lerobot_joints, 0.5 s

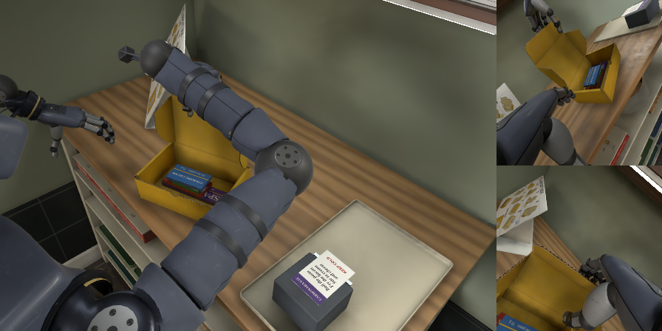R joints 105 18 -78 92 57 -91 70, 604 -4 1155, 21 0 -98, 98 1 21, 64, tips 15 8 124, 21 86 126, 4 86 125, -13 86 121, -28 90 109. L joints 103 83 -95 124 104 -49 -12, 449 248 1024, 12 -13 -98, -63 76 -18, 96, tips 15 24 116, 22 -118 116, 4 -119 118, -12 -119 114, -28 -114 95. Torso joints 654. Base. Camera -72 -450 1653, 69 31 -66, 44 -90 3
{"right_j1.pos": 104.5, "right_j2.pos": 17.7, "right_j3.pos": -78.4, "right_j4.pos": 92.1, "right_j5.pos": 57.4, "right_j6.pos": -90.8, "right_j7.pos": 70.2, "right_grip.pos": 66, "right_thumb_x.pos": 15.3, "right_thumb_y.pos": 7.6, "right_thumb_z.pos": 124.5, "right_index_x.pos": 21.3, "right_index_y.pos": 86.3, "right_index_z.pos": 125.6, "right_middle_x.pos": 4.4, "right_middle_y.pos": 86.3, "right_middle_z.pos": 125.4, "right_ring_x.pos": -12.7, "right_ring_y.pos": 86.5, "right_ring_z.pos": 121.5, "right_little_x.pos": -28.2, "right_little_y.pos": 90.1, "right_little_z.pos": 109.0, "left_j1.pos": 103.4, "left_j2.pos": 83.2, "left_j3.pos": -95.5, "left_j4.pos": 124.4, "left_j5.pos": 104.0, "left_j6.pos": -49.1, "left_j7.pos": -11.7, "left_grip.pos": 100, "left_thumb_x.pos": 15.1, "left_thumb_y.pos": 24.5, "left_thumb_z.pos": 116.3, "left_index_x.pos": 21.5, "left_index_y.pos": -118.3, "left_index_z.pos": 116.4, "left_middle_x.pos": 4.0, "left_middle_y.pos": -118.7, "left_middle_z.pos": 117.7, "left_ring_x.pos": -12.3, "left_ring_y.pos": -119.5, "left_ring_z.pos": 113.8, "left_little_x.pos": -27.5, "left_little_y.pos": -113.7, "left_little_z.pos": 95.3, "t1.pos": 653.7, "forward.pos": 0.0, "left.pos": 0.0, "turn_left.pos": 0.0}

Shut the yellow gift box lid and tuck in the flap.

{"right_j1.pos": 104.4, "right_j2.pos": 18.4, "right_j3.pos": -77.8, "right_j4.pos": 95.1, "right_j5.pos": 58.2, "right_j6.pos": -92.6, "right_j7.pos": 71.8, "right_grip.pos": 66, "right_thumb_x.pos": 15.2, "right_thumb_y.pos": 7.5, "right_thumb_z.pos": 124.5, "right_index_x.pos": 21.3, "right_index_y.pos": 86.9, "right_index_z.pos": 125.6, "right_middle_x.pos": 4.4, "right_middle_y.pos": 86.5, "right_middle_z.pos": 125.4, "right_ring_x.pos": -12.7, "right_ring_y.pos": 86.6, "right_ring_z.pos": 121.5, "right_little_x.pos": -28.2, "right_little_y.pos": 90.2, "right_little_z.pos": 109.2, "left_j1.pos": 103.4, "left_j2.pos": 83.2, "left_j3.pos": -95.5, "left_j4.pos": 124.4, "left_j5.pos": 104.0, "left_j6.pos": -49.1, "left_j7.pos": -11.7, "left_grip.pos": 100, "left_thumb_x.pos": 15.0, "left_thumb_y.pos": 24.5, "left_thumb_z.pos": 116.3, "left_index_x.pos": 21.5, "left_index_y.pos": -118.1, "left_index_z.pos": 116.5, "left_middle_x.pos": 4.0, "left_middle_y.pos": -118.2, "left_middle_z.pos": 118.3, "left_ring_x.pos": -12.3, "left_ring_y.pos": -120.1, "left_ring_z.pos": 113.5, "left_little_x.pos": -27.8, "left_little_y.pos": -115.0, "left_little_z.pos": 93.6, "t1.pos": 653.6, "forward.pos": 0.1, "left.pos": 0.0, "turn_left.pos": 0.0}
